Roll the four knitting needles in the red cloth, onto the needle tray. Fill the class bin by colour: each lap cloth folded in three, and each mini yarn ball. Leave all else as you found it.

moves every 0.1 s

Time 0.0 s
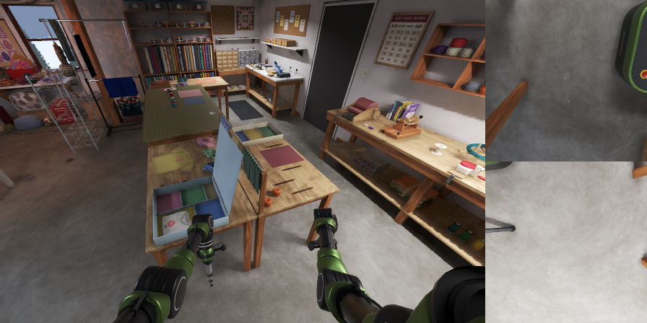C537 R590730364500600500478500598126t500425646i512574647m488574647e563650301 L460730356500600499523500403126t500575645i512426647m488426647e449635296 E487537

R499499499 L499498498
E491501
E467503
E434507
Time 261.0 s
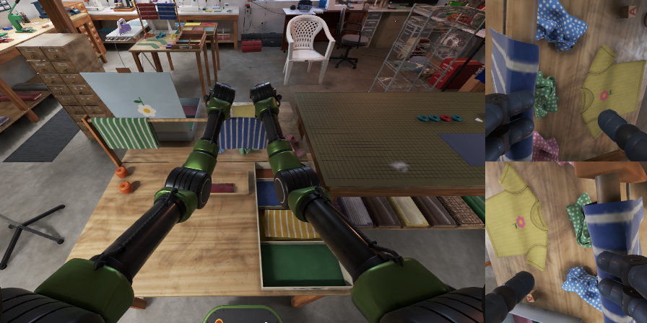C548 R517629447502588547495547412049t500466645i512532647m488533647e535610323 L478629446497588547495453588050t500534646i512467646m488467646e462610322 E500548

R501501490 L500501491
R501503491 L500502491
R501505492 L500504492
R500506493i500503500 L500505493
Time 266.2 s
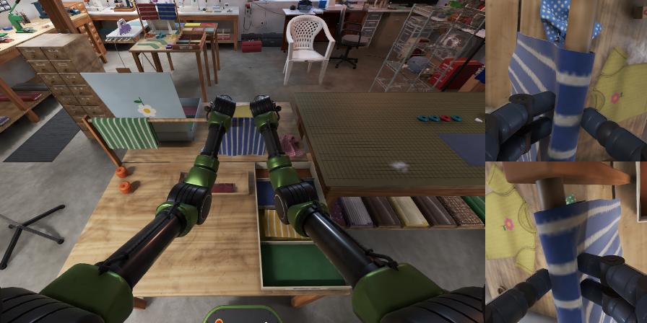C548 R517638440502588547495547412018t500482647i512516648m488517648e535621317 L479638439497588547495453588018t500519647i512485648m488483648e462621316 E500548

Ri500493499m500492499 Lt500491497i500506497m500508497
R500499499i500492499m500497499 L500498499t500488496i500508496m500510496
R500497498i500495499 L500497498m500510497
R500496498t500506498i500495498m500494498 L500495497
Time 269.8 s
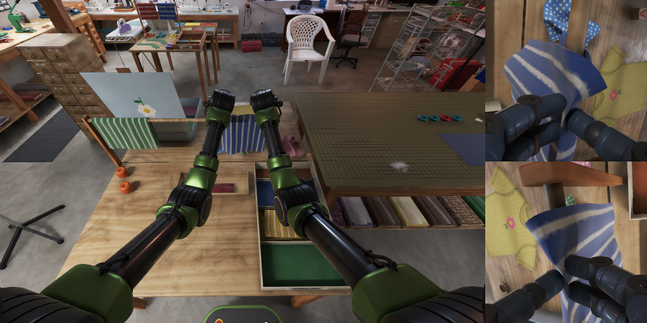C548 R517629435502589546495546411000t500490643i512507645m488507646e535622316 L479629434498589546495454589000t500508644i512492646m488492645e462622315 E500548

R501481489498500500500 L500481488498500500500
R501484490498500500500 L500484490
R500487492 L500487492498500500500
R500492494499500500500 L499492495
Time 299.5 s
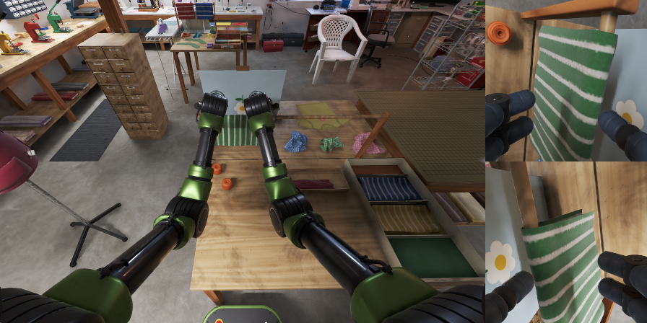C548 R511626429503587550495550413050t500466646i512533647m488533647e532627311 L472626429497587550494450586050t500534646i512467647m488467647e459629310 E500548

R485487542505499500500 L485488541505501500500
R490490542504499500500 L489490541504501500500
R494493542 L493493541503500500500
R497495541503500500500 L496496540
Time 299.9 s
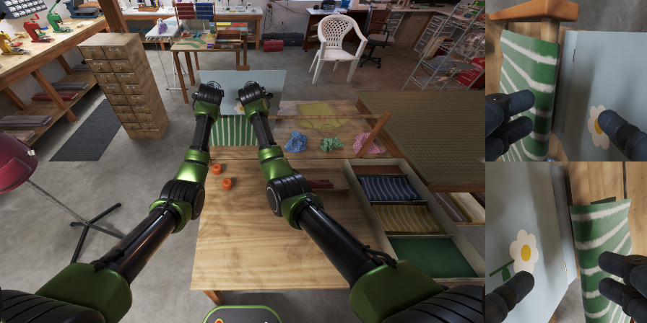C548 R507623444503585553496553415050t500466646i512533647m488533647e530614319 L468623444497585553495447584050t500534646i512467647m488467647e457619318 E500548

R499499536 L498500536502500500500
R500503529 L498503529
R500506521 L499505520
R500506513 L499506512
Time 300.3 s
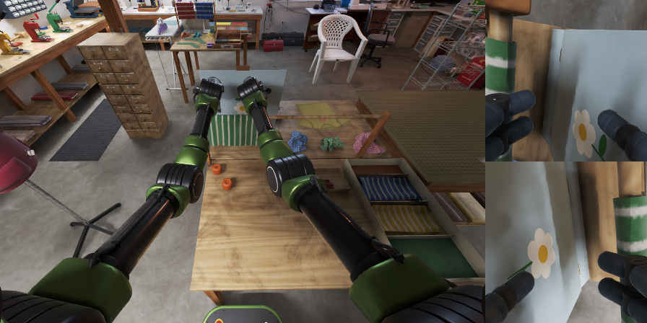C549 R507624454503584554496554416050t500466646i512533647m488533647e529601325 L467624454497584554495446584050t500534646i512467647m488467647e457608324 E500548

R500504505 L500504505
hold
R501500498
hold
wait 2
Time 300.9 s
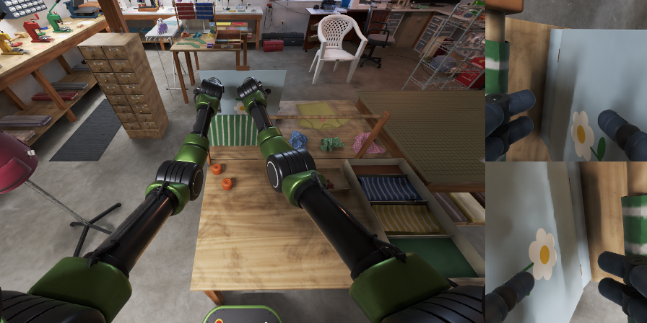C549 R507625456503584554496555416050t500466646i512533647m488533647e529597327 L467625455497584554495445584050t500534646i512467647m488467647e457606325 E500548

hold
hold
R501498496
hold
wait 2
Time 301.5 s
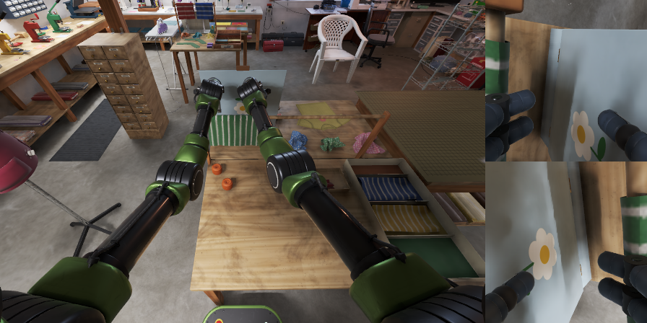C549 R507625455502584555496555416050t500466646i512533647m488533647e529598327 L467625455497584554495445584050t500534646i512467647m488467647e457606325 E500548

hold
R501506497 L500505498
R501511498 L500511498
R501514497 L500513498
R502511497 L500511497
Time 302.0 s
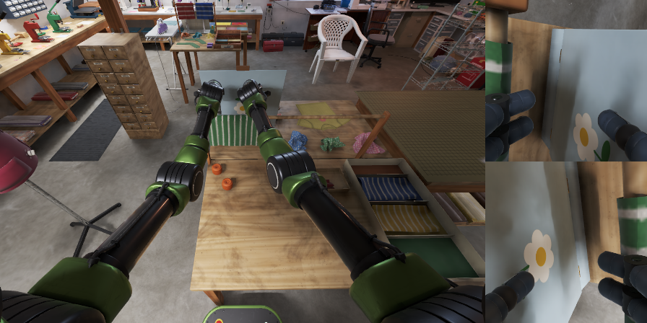C549 R507628455502584554496555416050t500466646i512533647m488533647e529598327 L467628455497584554495445584050t500534646i512467647m488467647e457607325 E500548

R502508496 L500507497
hold
R501500495 L500500496
R501498493 L500499495i500499500
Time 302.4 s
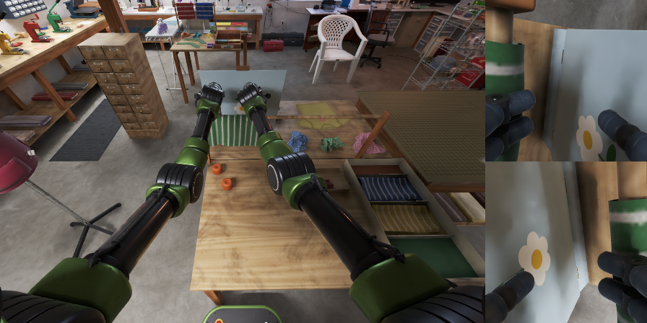C548 R507630455503584555496555416050t500466646i512533646m488533647e529600326 L467630455497584554495445584050t500534646i512468647m488467647e457608324 E500548

R501497493 L500498494
R501497492 L501497493
R501497492 L501497492
R501497490 L501496491
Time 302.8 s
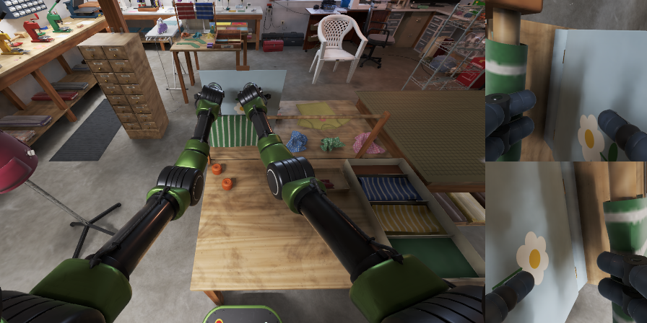C549 R507630453502584554496555416049t500466646i512532646m488532647e529603325 L467630453497584554495445584050t500534646i512468647m488467647e457610323 E500548

R501497490 L500497490i500498500
R501498490 L500498490
R501499490 L500500490i500499500
R501500490m500501500 L500501491
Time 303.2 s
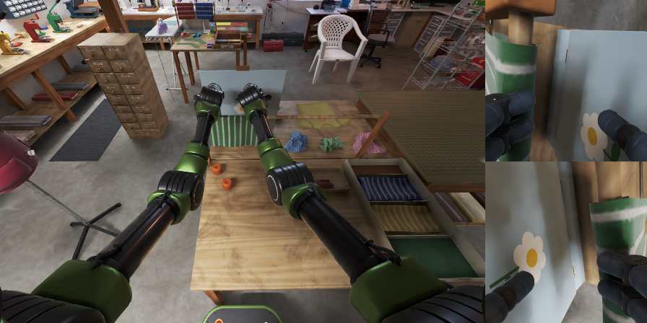C548 R507629451502584555496555416049t500466646i512532646m488532647e529607323 L467629450498584555495445584049t500534646i512468647m488468646e457613322 E500548

R501502491 L500502491
R501503492 L500503492i500498500
R501505492 L500505492i500497500
R500506493m500503501 L500506493m500497501
